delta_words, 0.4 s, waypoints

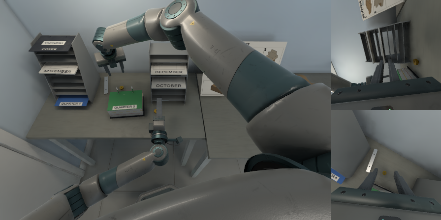R -271 573 641, -14 93 35, 93 0 37, 61. L -29 589 442, -3 0 100, 0 100 0, 16. Base. Camera 715, 0 83 56, 100 0 0

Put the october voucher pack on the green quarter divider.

R down 1 ccw 1 L right 48 up 11 away 42 cw 1 open 1 B500500500
